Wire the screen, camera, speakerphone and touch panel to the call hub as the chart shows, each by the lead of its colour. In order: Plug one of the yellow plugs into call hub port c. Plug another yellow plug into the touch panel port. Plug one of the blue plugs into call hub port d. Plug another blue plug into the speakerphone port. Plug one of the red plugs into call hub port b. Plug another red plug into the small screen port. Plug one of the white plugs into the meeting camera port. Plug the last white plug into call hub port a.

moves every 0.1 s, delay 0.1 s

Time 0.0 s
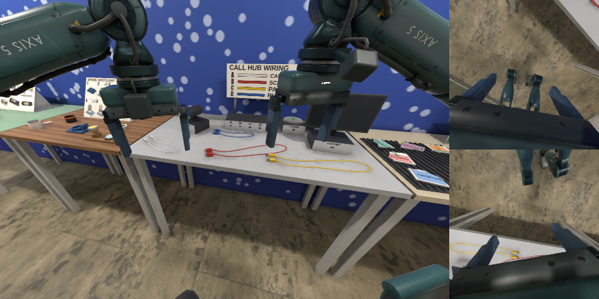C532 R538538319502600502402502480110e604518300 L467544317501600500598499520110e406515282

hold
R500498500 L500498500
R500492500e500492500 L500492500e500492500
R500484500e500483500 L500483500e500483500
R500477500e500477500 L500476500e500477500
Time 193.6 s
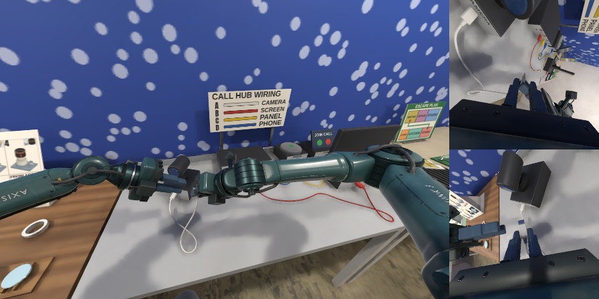C532 R480594331433567533574558533015e590552314 L468584331576556532552417521021e376549258

R506504507501501497500 L467475486
R511508514502502493500 L473478487
R517512522503504489500e499491501 L480483490
R522516528505505486500 L486488494
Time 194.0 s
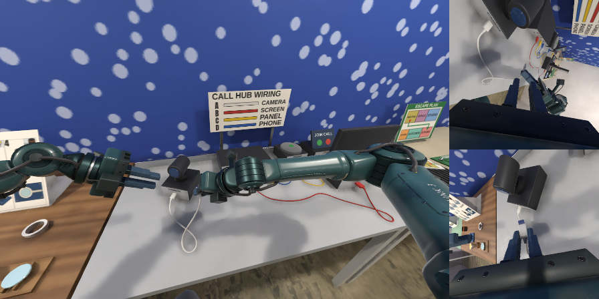C532 R482595333437569535577555532015e590551314 L454573325576556532552417521021e371547246

R526518533505505484500 L493495497
R527518534505505484500
R527515534505505484500e493491504
R527516532505505484500 Le500502501
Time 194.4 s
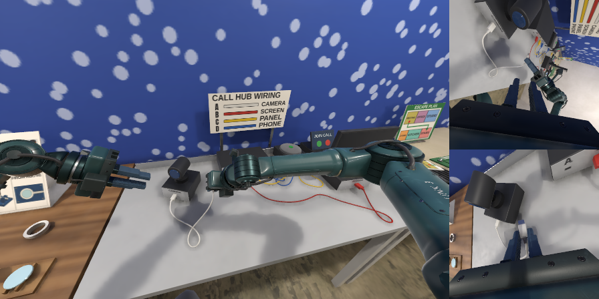C532 R493604346455578543589534530015e589549314 L450572324576556532552417521021e370546242

R526517532505506484500
R525517534505505485500 L500498501
R523521536504504487500
R519521538503503491500
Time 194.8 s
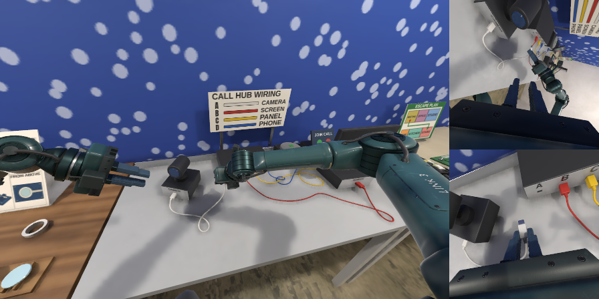C532 R504609360478583552596511524015e585546316 L450570324576556532552417521021e370545243

R515521535502502495500
R510518530
R506513522
R503508515
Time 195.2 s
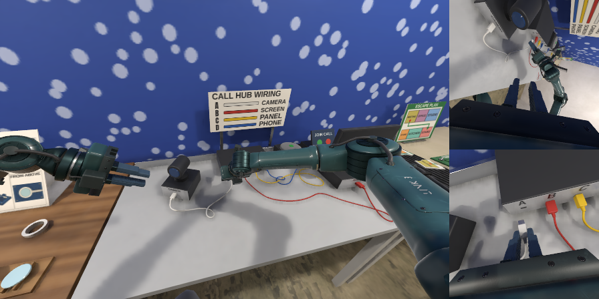C532 R510618375487583554598502522015e582549317 L450570324576556532552417521021e370545243

R502504507
hold
hold
R500500500
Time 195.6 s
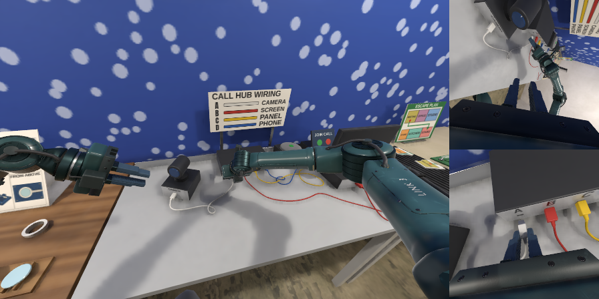C532 R511620379486583554598502522015e581551318 L450570324576556532552417521021e370545243

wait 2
R499500501
R499501502
R499501503
R500501504
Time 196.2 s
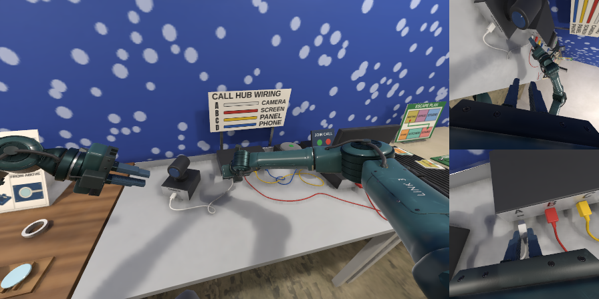C532 R511620380486583554598502522015e581551318 L450570324576556532552417521021e370545243

R500500504
R499500503
R499500502
R499501502
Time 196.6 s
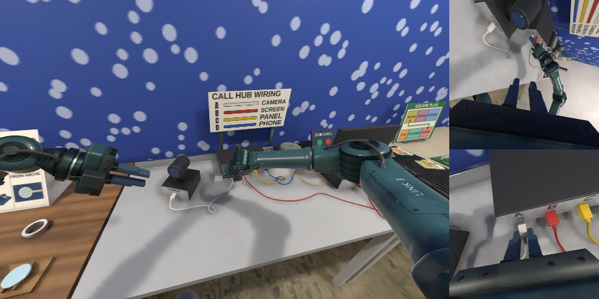C532 R511620381486583554598502522015e580551318 L450570324576556532552417521021e370545243

R499501502
R499500502
R500500502
R500500503
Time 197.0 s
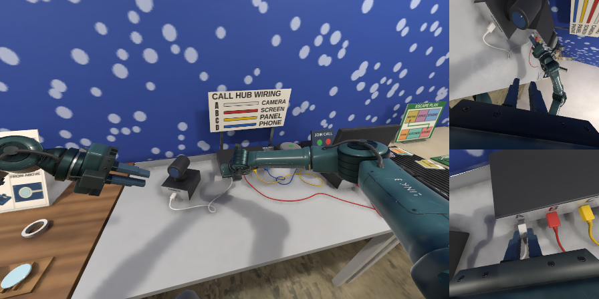C532 R511620382486583554598502522015e579551318 L450570324576556532552417521021e370545243

R500500503
R500500503
R500500503e497496501
R500500504
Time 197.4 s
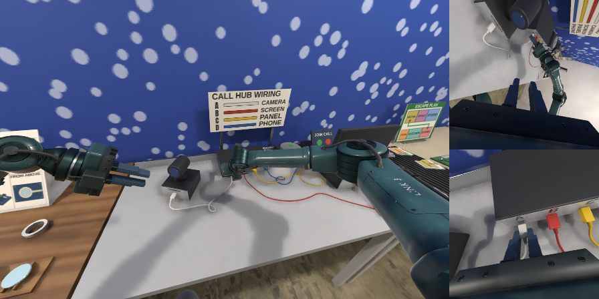C532 R511620383486583554598502522015e579551318 L450570324576556532552417521021e370545243

R500500504
R500500505
R500500505
R500500505
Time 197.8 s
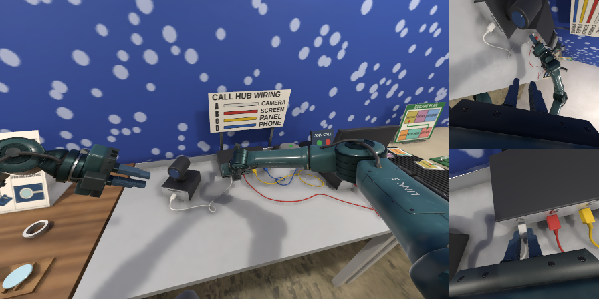C532 R511621383486583554598502522015e578551319 L450571324576556532552417521021e370545243

R499500506
hold
R499501506
R499500505
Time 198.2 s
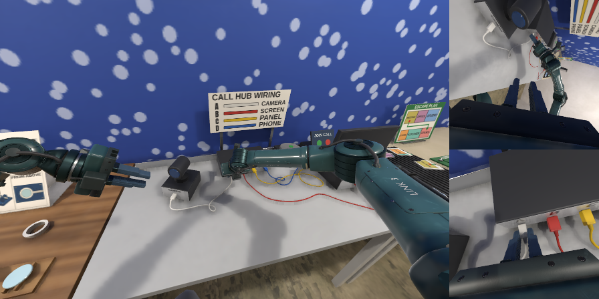C532 R510621384486583554598502522015e577551319 L450571324576556532552417521021e370545243

R499500505
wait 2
R500500503
R500501502
R500500501
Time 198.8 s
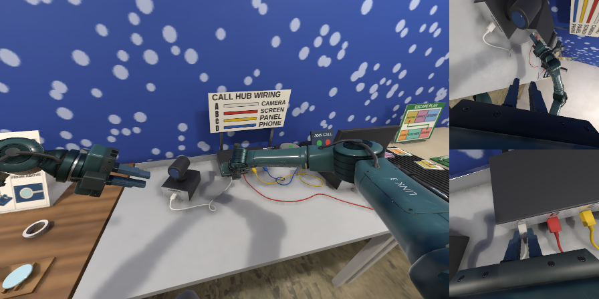C532 R510621384487583554598502522015e577551319 L450571324576556532552417521021e370545243

R500500500
hold
R501500499
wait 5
R501500499500500500515
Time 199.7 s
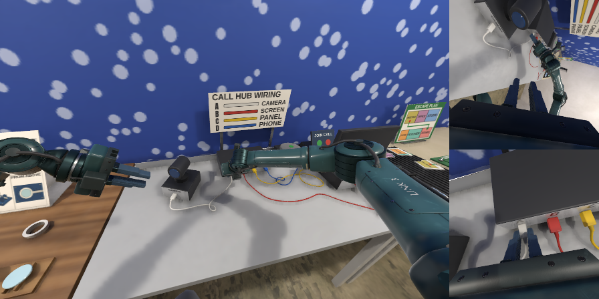C532 R510621384486583555598502522015e578551319 L450571324576556532552417521021e370545243

R501500499500500500511
hold
hold
hold
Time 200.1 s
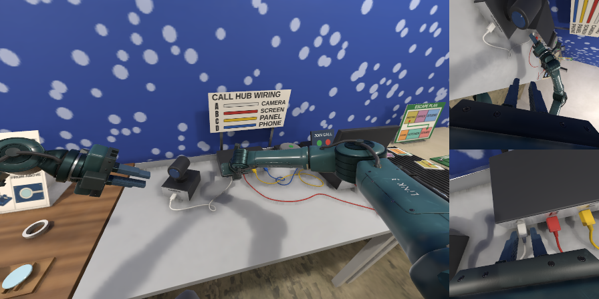C532 R511621384486583555598502522026e578551319 L450571324576556532552417521021e370545243

hold
R501491494
R502481487
R504470479
R505464472
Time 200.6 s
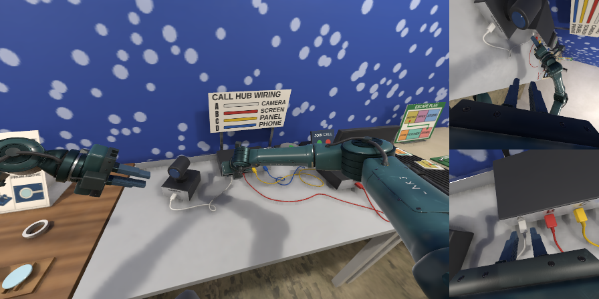C532 R511616380486583555598502522026e580550318 L450571324576556532552417521021e370545243

R506463468
R505464466500500499540e518479492
R506465464500500499540
R508465462499500500540
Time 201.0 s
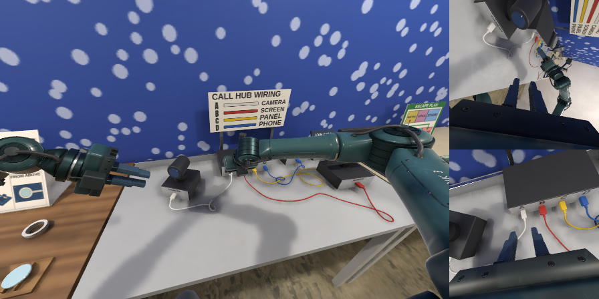C532 R513599367486582555598501522034e588541315 L450570324576556532552417521021e370545243

R509465461499500500540
R509467462499501500540
R507470467e511483491
R506475472
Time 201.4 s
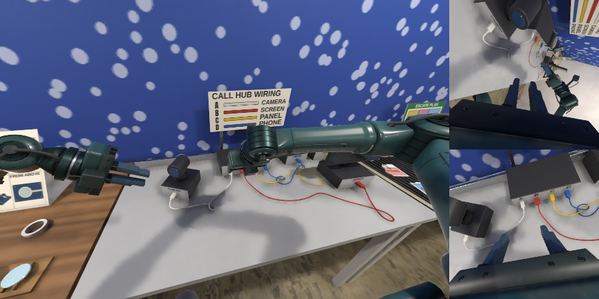C532 R517585351486582555598502521070e596534310 L450570324576556532552417521021e370545243

R504481479
R503488486
R502494493
hold
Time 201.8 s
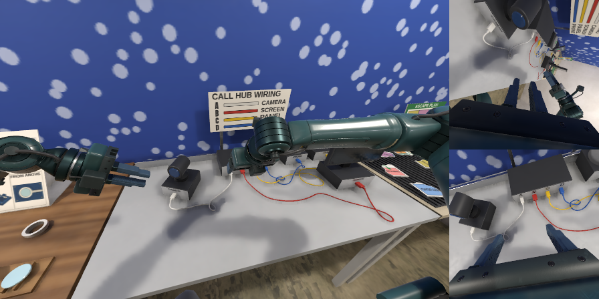C532 R519578343486583555598502521088e599530308 L450570324576556532552417521021e370545243

hold
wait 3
R499500500
hold
hold
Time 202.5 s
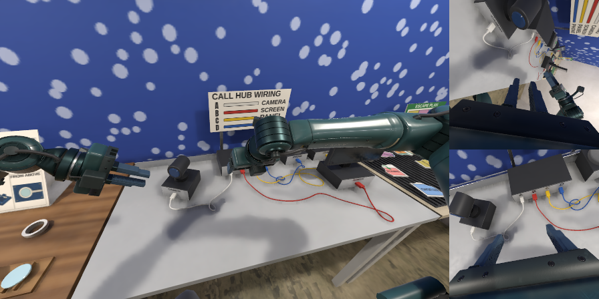C532 R518578342486583555598502521088e599529308 L450570324576556532552417521021e370545243

hold
hold
hold
hold
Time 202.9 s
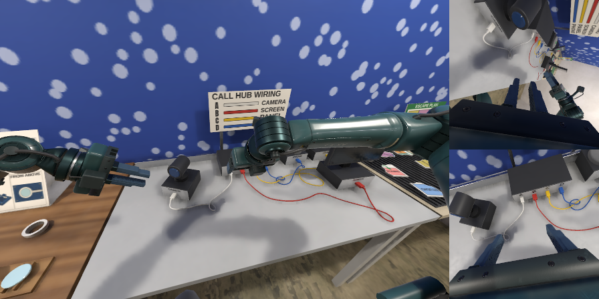C532 R518578343486583555598502521088e599529308 L450570324576556532552417521021e370545243

hold
hold
hold
